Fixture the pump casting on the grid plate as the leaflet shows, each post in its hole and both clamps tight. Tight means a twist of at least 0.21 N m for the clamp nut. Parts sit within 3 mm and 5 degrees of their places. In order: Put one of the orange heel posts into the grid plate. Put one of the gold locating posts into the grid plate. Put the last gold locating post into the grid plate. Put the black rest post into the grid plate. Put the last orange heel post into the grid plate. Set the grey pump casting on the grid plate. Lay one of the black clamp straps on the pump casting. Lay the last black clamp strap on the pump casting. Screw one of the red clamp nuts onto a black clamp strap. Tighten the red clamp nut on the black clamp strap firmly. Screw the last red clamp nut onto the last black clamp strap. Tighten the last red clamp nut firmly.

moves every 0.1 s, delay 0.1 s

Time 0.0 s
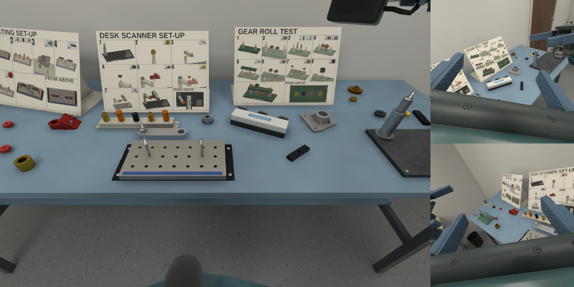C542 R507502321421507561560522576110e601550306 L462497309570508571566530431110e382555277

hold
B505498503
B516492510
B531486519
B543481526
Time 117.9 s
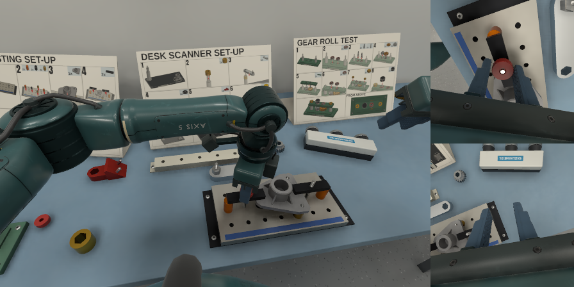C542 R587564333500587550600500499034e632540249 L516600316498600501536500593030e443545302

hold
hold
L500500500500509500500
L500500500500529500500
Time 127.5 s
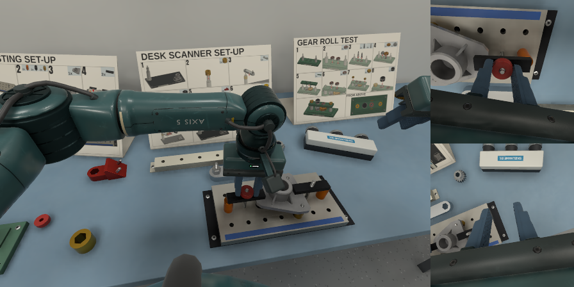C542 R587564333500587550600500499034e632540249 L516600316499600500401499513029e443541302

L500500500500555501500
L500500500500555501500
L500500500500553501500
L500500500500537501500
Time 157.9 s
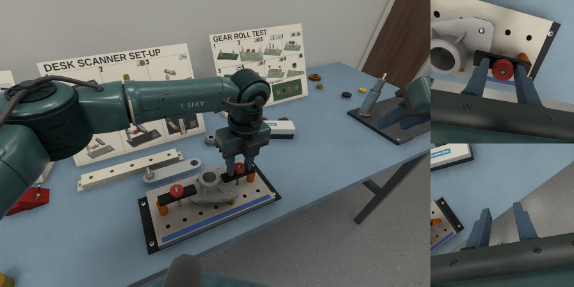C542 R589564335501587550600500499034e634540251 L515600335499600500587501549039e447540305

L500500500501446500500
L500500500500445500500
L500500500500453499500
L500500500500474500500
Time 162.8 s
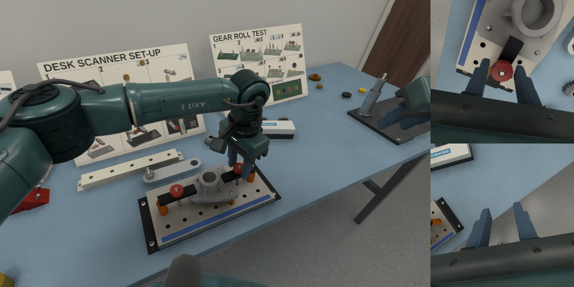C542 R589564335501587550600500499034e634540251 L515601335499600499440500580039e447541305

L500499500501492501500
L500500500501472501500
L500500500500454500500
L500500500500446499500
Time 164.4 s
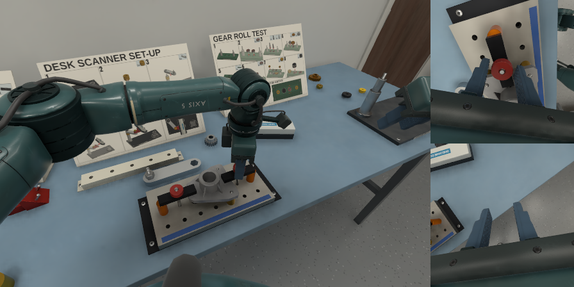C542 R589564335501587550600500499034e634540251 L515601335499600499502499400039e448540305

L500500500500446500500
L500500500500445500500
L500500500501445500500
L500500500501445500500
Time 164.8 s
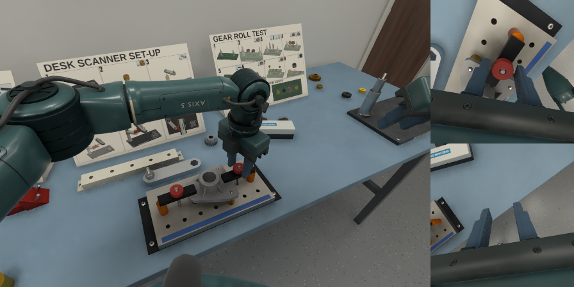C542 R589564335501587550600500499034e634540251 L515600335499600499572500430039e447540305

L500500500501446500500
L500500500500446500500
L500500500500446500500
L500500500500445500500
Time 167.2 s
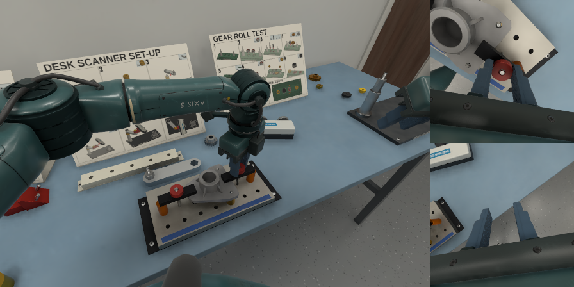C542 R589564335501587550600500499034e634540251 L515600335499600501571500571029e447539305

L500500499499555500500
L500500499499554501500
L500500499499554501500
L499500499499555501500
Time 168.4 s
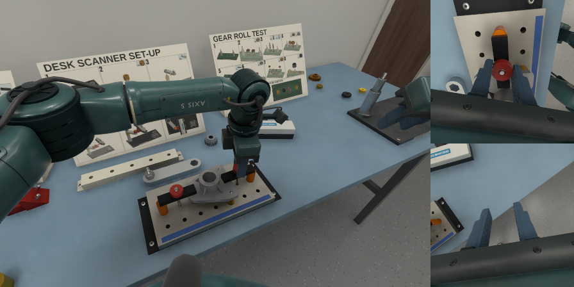C542 R589564335501587550600500499034e634540251 L515601335499600500500500400029e447540305

L498500500499555501500
L498500500499554501500
L499500500500554501500
L499500500500555501500
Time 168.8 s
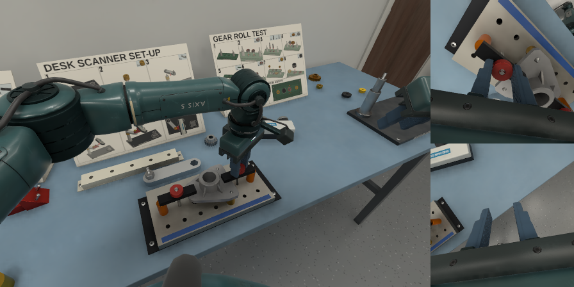C542 R589564335501587550600500499034e634540251 L515601335499600500429499429029e447541305

L499500500499555501500
L499500500499554501500
L499500500500554501500
L499500500500555501500
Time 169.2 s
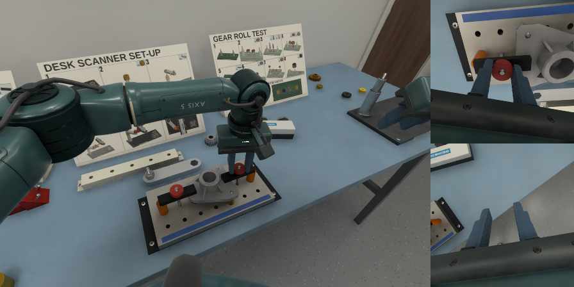C542 R589564335501587550600500499034e634540251 L515601335499600500400499499029e447541305

L499500500500555501500
L499500500500555501500
L500500500500546501500
L500500500500526501500
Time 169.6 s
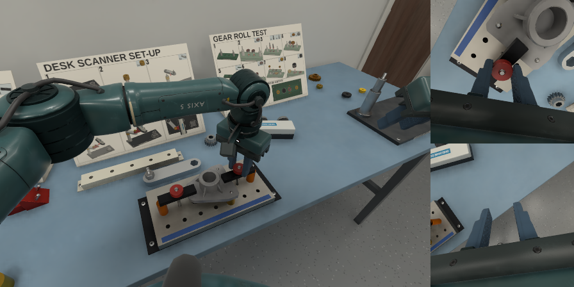C542 R589564335501587550600500499034e634540251 L515601335499600500429500570029e447541305

hold
hold
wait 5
L501500500500500501510
hold
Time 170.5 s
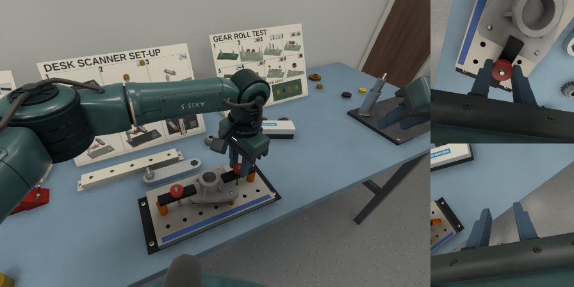C542 R589564335501587550600500499034e634540251 L515601335499600500439500579029e447541305

hold
hold
L500500500501492500500
L500500500501472500500
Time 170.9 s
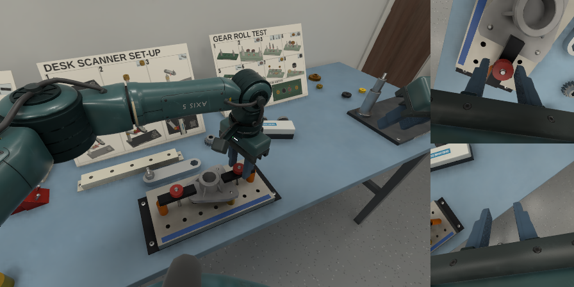C542 R589564335501587550600500499034e634540251 L515601335498600499439499579039e448541305

L500500500500454500500
L499500500500447500500
L500500500500446500500
L500500500500445500500
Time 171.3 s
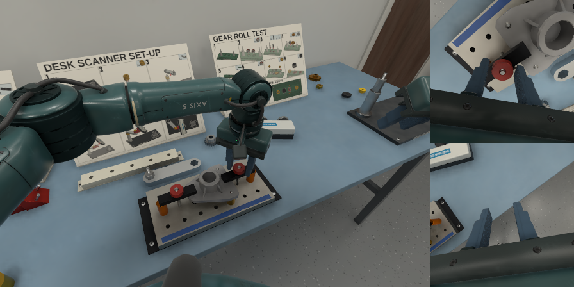C542 R589564335501587550600500499034e634540251 L515601335498600499407498536039e448541305

L500500500500445500500
L500500499501445500500
L500500500501446500500
L500499500500446500500
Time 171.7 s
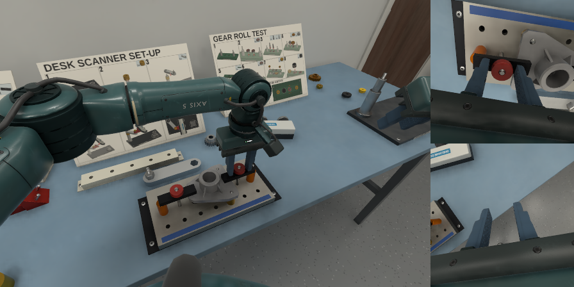C542 R589564335501587550600500499034e634540251 L515601335498600499409498459039e448541305

L500499500500445500500
L500500500500445500500
L500500500500446500500
L500500500500446500500
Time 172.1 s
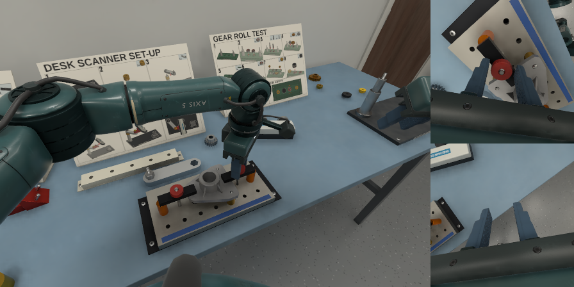C542 R589564335501587550600500499034e634540251 L515600335499600499465498407039e448540305

L500500500501445500500
L500500500501445500500
L500500500500445500500
L500500500500446500500
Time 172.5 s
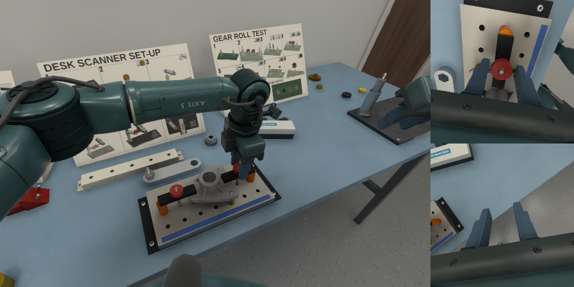C542 R589564335501587550600500499034e634540251 L515601335499600499541499409039e447540305

L500500500500446500500
L500500500501445500500
L500500500500445500500
L500500500500446500500
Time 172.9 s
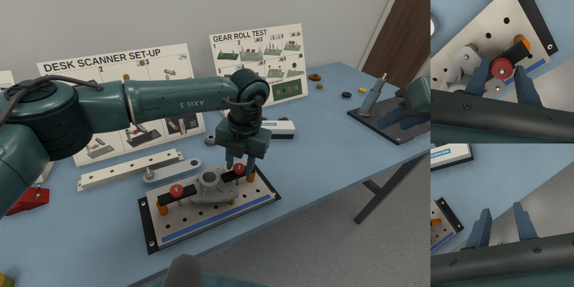C542 R589564335501587550600500499034e634540251 L515600335500600500593500464039e447540305

L500500500500446500500
L500500500500445500500
L500500500500445500500
L500500500500446500500
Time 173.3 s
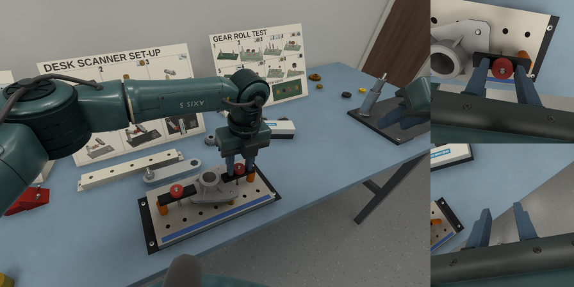C542 R589564335501587550600500499034e634540251 L515600335500600500591500541039e447539305

L500500500500454501500
L500500500500474501500
hold
hold
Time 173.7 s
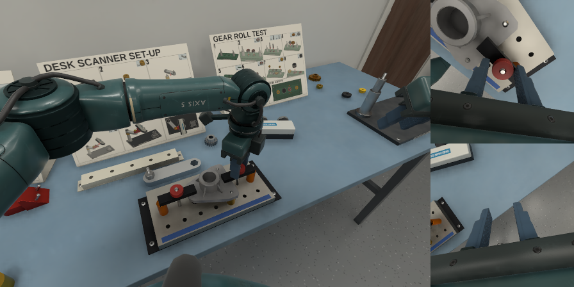C542 R589564335501587550600500499034e634540251 L515601335499600500551501586039e448539305

L500499500500500500462
hold
hold
hold
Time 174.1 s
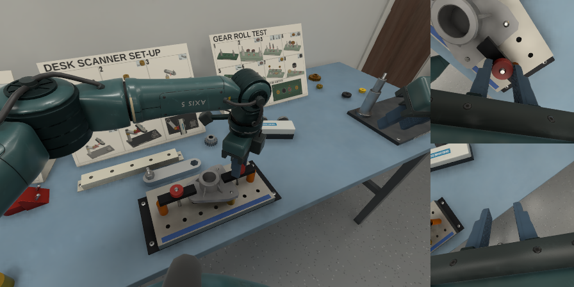C542 R589564335501587550600500499034e634540251 L515600335499600500550500587030e448539305

L500500500500508500500
L500500500500529500500
L500500500500546500500
L500500500500553500500
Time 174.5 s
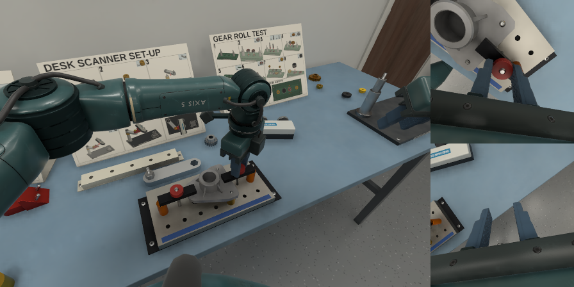C542 R589564335501587550600500499034e634540251 L515600335499600500564500577029e448539305

L500500500500555500500
L500500500499555500500
L500500500499555500500
L500500500499554500500
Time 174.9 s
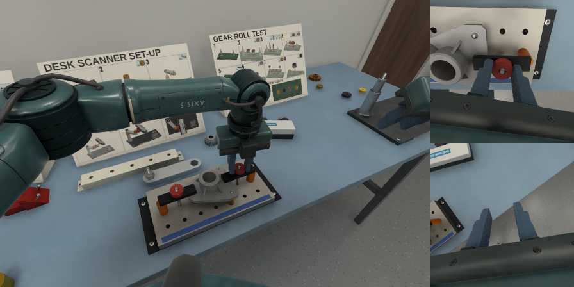C542 R589564335501587550600500499034e634540251 L515600335500600500600500510029e447539305

L501500500500554500500
L501500500500555500500
L501500499500555500500
L501500499499555500500
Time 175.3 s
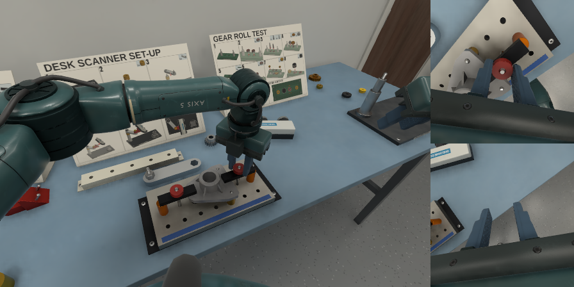C542 R589564335501587550600500499034e634540251 L515600335500600499577500437029e447540305

L501500499499555500500
L501500499499555500500
L501500499499555500500
L501500499499555500500
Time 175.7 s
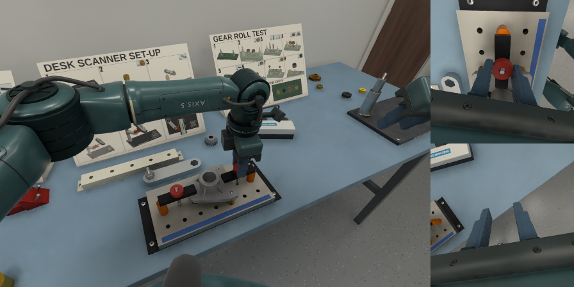C542 R589564335501587550600500499034e634540251 L515600335499600499510499401029e447540305

L501500499499555500500
L501500499499554500500
L501500499499554500500
L500500499499555501500
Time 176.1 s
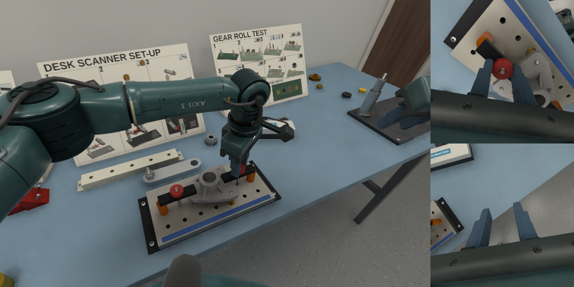C542 R589564335501587550600500499034e634540251 L515601335499600500437499423029e447540305

L500500499499555501500
L500500499499555501500
L500500499499555501500
L500500499499555501500
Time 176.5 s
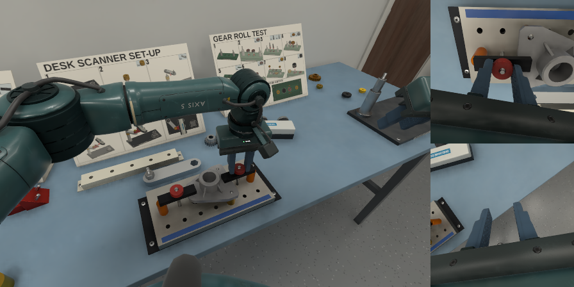C542 R589564335501587550600500499034e634540251 L515601335499600500400499490029e447541305

L500500499499555501500
L500500499500554501500
L500500499500546501500
L500500499500526501500
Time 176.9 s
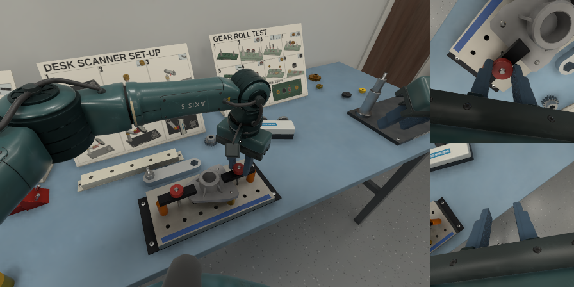C542 R589564335501587550600500499034e634540251 L515601335499600500423500564029e447541305

L500500499500509501500
hold
hold
L500500499500500501510
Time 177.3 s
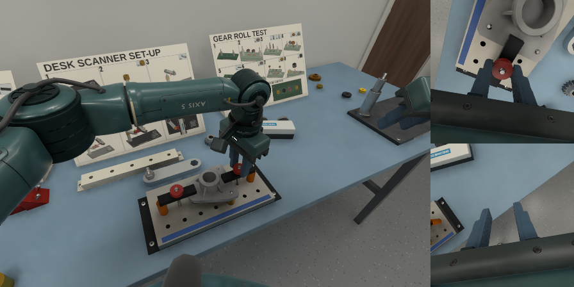C542 R589564335501587550600500499034e634540251 L515601335499600500440500580029e448541305

L500500499500500501509
hold
hold
L499500500500491500500
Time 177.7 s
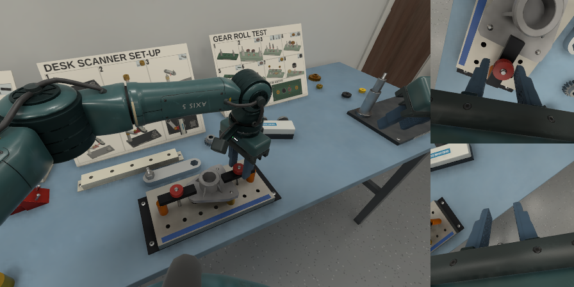C542 R589564335501587550600500499034e634540251 L515601335498600500440499580038e448541305

L500500500501471500500
L500500500501454500500
L500500500500447500500
L500500500500446500500
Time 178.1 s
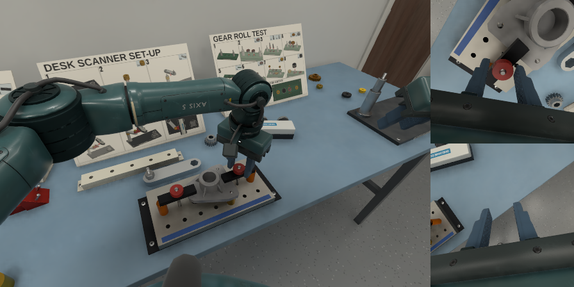C542 R589564335501587550600500499034e634540251 L515601335498600500416498554038e448541305

L500500500500445500500
L500500500500445500500
L500500500500445500500
L500500500500446500500
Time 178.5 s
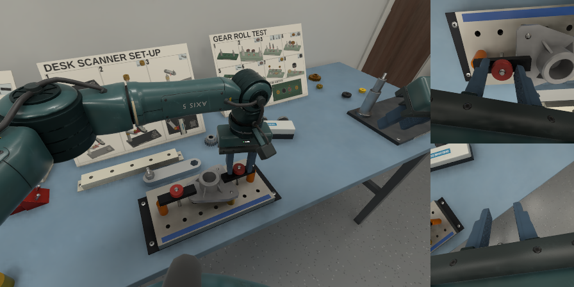C542 R589564335501587550600500499034e634540251 L515601335498600499402498478038e448541305

L500500500501446500500
L500500500501446500500
L500500500500445500500
L500500500500445499500
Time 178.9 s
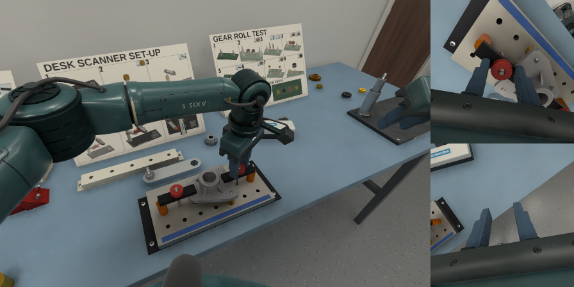C542 R589564335501587550600500499034e634540251 L515601335499600499446498416038e448540305

L500500500500445499500
L500500500500446500500
L500500500500446500500
L501500500500445500500
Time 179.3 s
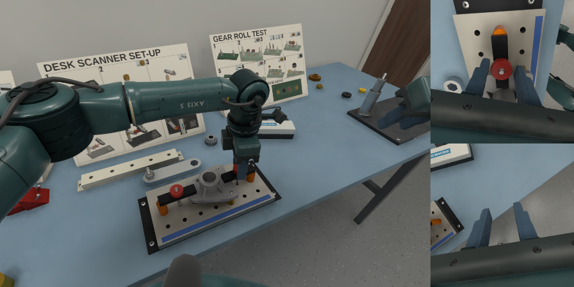C542 R589564335501587550600500499034e634540251 L515601335500600499522499402038e447540305

L500500500500445500500
L500500500500446500500
L500500500500446500500
L500500500500445500500
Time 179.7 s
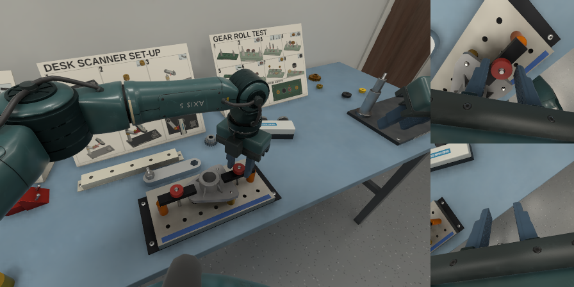C542 R589564335501587550600500499034e634540251 L515601335500600499584499446038e447540305

L500500500500445501500
L500500500500445501500
L500500500500446500500
L500500500501446500500
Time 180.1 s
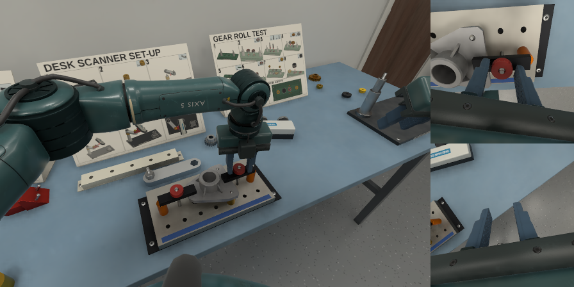C542 R589564335501587550600500499034e634540251 L516601335500600500598500522038e447539305

L499500500500446500500
L500500500500453500500
L500500501500473500500
L500500500
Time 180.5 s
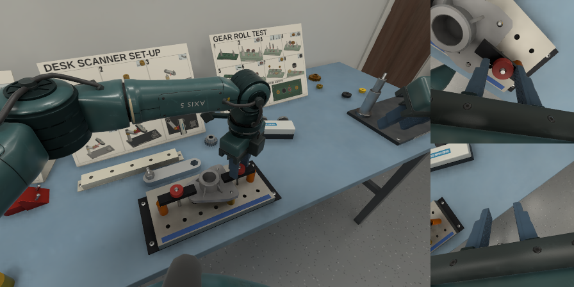C542 R589564335501587550600500499034e634540251 L515601335499600500557500582038e447539305

hold
L500500500500501500462
hold
L500500500500500500500
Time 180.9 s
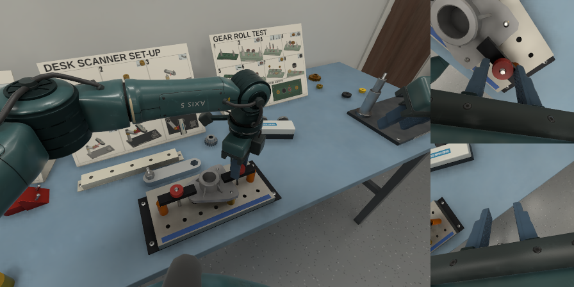C542 R589564335501587550600500499034e634540251 L515601335499600500551500586038e447539305

hold
hold
hold
L500500500500508500500
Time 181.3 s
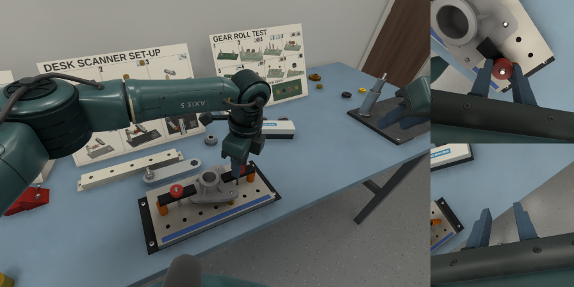C542 R589564335501587550600500499034e634540251 L515601335499600501551500586029e447539305

L500500500500527500500
L500500500500545500500
L500500500500552500500
L500500500500553500500
